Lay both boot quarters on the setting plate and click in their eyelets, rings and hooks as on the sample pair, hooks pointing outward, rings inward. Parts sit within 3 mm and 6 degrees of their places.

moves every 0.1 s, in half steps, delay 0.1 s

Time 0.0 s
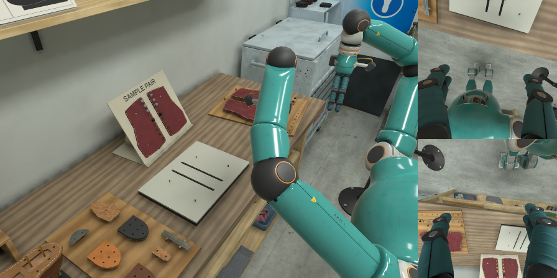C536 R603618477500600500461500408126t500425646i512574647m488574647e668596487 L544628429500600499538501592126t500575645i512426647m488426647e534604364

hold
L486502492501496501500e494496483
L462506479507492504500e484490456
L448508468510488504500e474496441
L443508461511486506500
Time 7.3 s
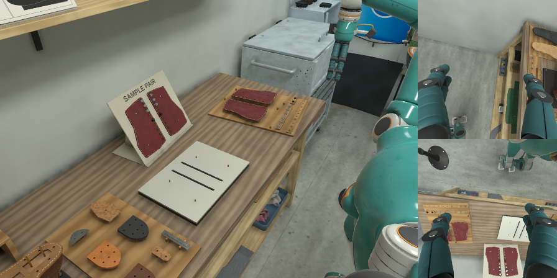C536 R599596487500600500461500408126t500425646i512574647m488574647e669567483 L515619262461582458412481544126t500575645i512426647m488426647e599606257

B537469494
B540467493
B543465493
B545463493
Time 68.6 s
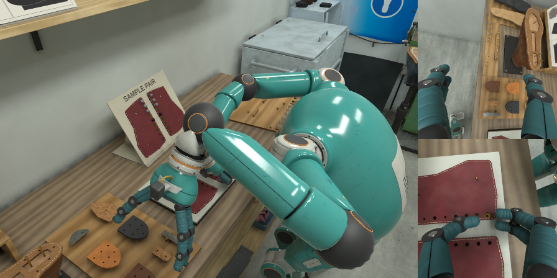C536 R510685453529585543582500443023t500479629i512520631m488520631e530617491 L474619340459582461415482550126t500575645i512426647m488426647e556606330

R499504502496486489500t500504499i500498499m500497499
R499504502495482485500t500501500i500499500m500499500e505496485
R500504503494478482500t500502499i500498499m500498499
R500504503494476482500t500502499i500498499m500498499
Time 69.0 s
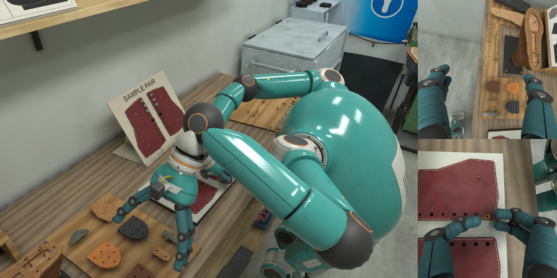C536 R510685453533584544587491452020t500481629i512519630m488518630e531617488 L474619340459582461415481550126t500575645i512426647m488426647e556606330

R502506504493474481500
R500506503493476481500t500499500i500500501m500500501e502512488
R500506503494478482500t500501500i500499500m500499500e506502481
R500504503496480483500t500499501i500500501m500500501
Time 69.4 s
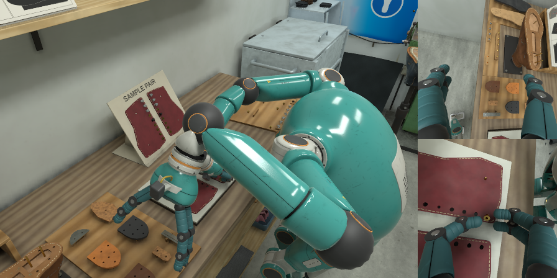C536 R510686454536581546592478468017t500483628i512518630m488517630e531619487 L474619340459582461415482550126t500575645i512426647m488426647e556606330

R502504501498484487500t500502500i500498500m500498500
R502504501498490493500t500500501i500499500m500500501
R500500500i500499500
Rt500499501m500501500
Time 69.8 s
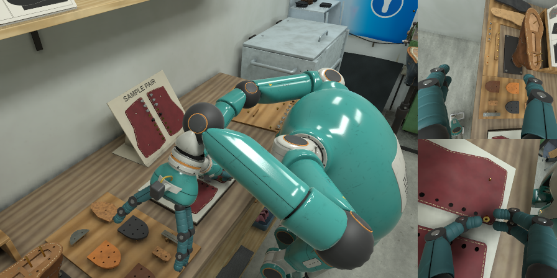C536 R511687454538579548593468480016t500483629i512517630m488516631e532620484 L474619340459582461415482550126t500575645i512426647m488426647e556606330

hold
hold
R500504503t500501500i500499500m500499500
R502508504
R502508504
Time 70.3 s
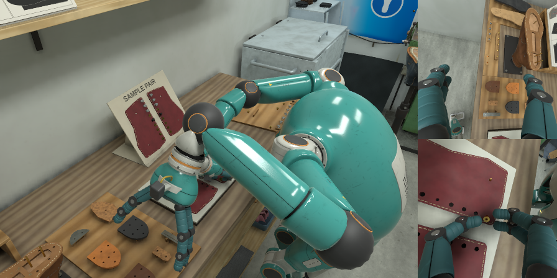C536 R511687454538579548593468480016t500483630i512516630m488517631e531620484 L474619340459582461415482550126t500575645i512426647m488426647e556606330

R500506503
hold
R500502500
hold
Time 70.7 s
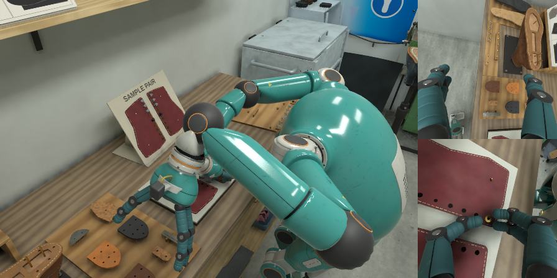C536 R511689455538579548593468480014t500484629i512516630m488516631e531621485 L474619340459582461415481550126t500575645i512426647m488426647e556606330

Rt500499501
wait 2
R502496501t500495501i500503501m500502500
R502488501
R500476500i500502500m500502500
R500468500t500498500i500503500m500503500
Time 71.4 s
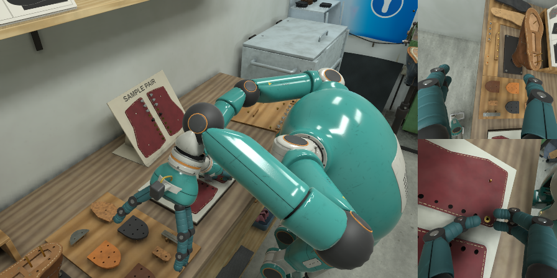C536 R511687455538579548593468480020t500480630i512518631m488517631e531620485 L474619340459582461415482550126t500575645i512426647m488426647e556606330

R501468498497492503500e502466507
R501474498492484506500e500458516
R502482501484470510500e497448531
R502490501477458512500
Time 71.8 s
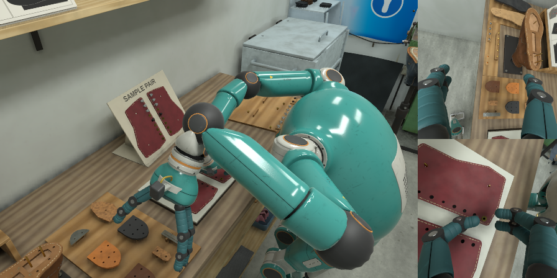C536 R511681455530582548595471489023t500479630i512520631m488520631e531613487 L474619340459582461415482550126t500575645i512426647m488426647e556606330

R502494501471450512500
R500498503468444510500
R500498503465442507500
R502498504465442504500
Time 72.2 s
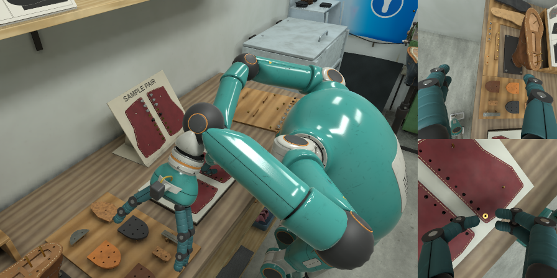C536 R511680455506593536593481533024t500479630i512520631m488520631e531603500 L474619340459582461415481550126t500575645i512426647m488426647e556606330

R502498504464442499500
R499500504465444494500
R497502503472450492500
R497506503478460492500
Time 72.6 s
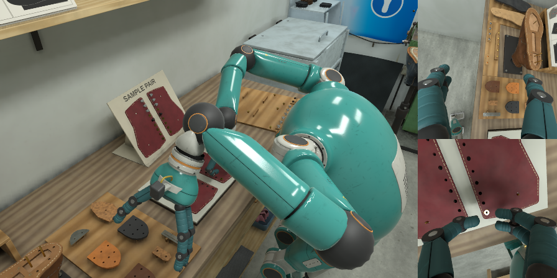C536 R511680455497600508566496575024t500479630i512520631m488520631e530603521 L474619340459582461415481550126t500575645i512426647m488426647e556606330

R499518502484474494500
R499528502491484495500
R500528500495492496500
R500522500
